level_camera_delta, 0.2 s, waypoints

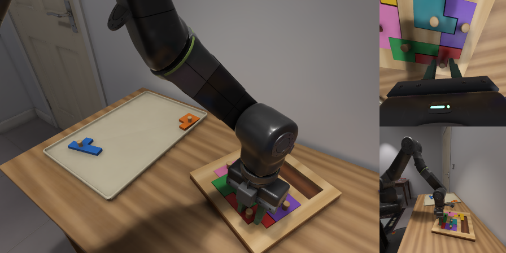R 126 471 309, 1 100 0, 72 -1 -70, 32. Base. Camera 513, -1 60 80, 100 2 0

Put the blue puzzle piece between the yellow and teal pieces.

R499491500 B500500500
